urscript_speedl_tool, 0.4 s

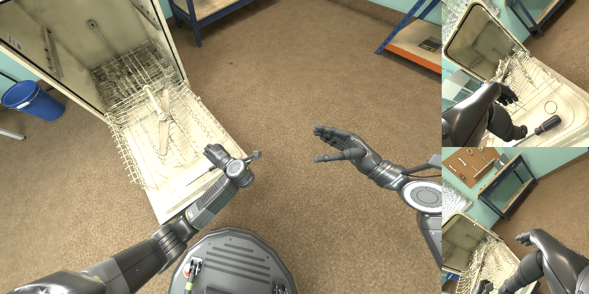R 248 426 192, -93 24 28, 32 15 94, 96, tips 15 -12 123, 21 106 124, 4 106 125, -13 107 122, -28 104 102. L -83 619 234, -26 95 14, 53 27 -80, 56, tips 15 -11 124, 21 -80 126, 4 -83 125, -12 -85 122, -27 -82 109. Camera 801, -10 91 41, 99 11 0

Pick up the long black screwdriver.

speedl(in_tool([0.000, 0.000, 0.000, 0.00, 0.00, 0.00]), a=5) # right
rq_move(0) # right
set_thumb([0.000, 0.000, 0.000]) # right
set_index([0.000, 0.000, 0.000]) # right
set_middle([0.000, 0.000, 0.000]) # right
set_ring([0.000, 0.000, 0.000]) # right
set_little([0.000, 0.000, 0.000]) # right
speedl(in_tool([0.032, 0.023, 0.176, -0.05, 0.07, 0.01]), a=5) # left
rq_move(133) # left
set_thumb([0.000, -0.009, -0.001]) # left
set_index([0.000, 0.008, -0.001]) # left
set_middle([0.000, 0.004, 0.000]) # left
set_ring([0.000, 0.009, 0.000]) # left
set_little([0.000, 0.006, 0.000]) # left
